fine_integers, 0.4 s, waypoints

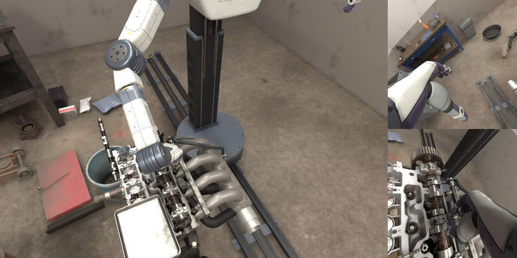R 434 -438 744, 0 0 -100, -75 66 0, 0, tips 18 35 106, 19 58 108, 7 44 74, -10 40 66, -22 39 60. L 625 -13 1258, 0 0 -100, -100 0 0, 96, tips 15 12 123, 21 -106 124, 4 -106 125, -13 -107 122, -28 -104 102. Base. Camera 920 -563 1474, -61 29 -74, 44 90 -1
43437,-43752,74389,-13021,28590,-43,25,1763,3539,10647,1885,5770,10830,665,4358,7405,-979,4016,6601,-2159,3885,5951,62475,-1299,125839,22215,-22210,-4,9600,1502,1198,12309,2111,-10564,12424,399,-10618,12530,-1256,-10691,12154,-2816,-10436,10223,0,0,0

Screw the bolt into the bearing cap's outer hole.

43579,-43798,74294,-7044,30639,-50,5,1862,3988,10335,1971,5121,10429,664,4359,7107,-979,4016,6301,-2059,3885,5651,62494,-1288,125832,22216,-22209,-5,9600,1502,1196,12309,2111,-10564,12424,399,-10618,12530,-1256,-10691,12154,-2816,-10435,10223,-17,1,0
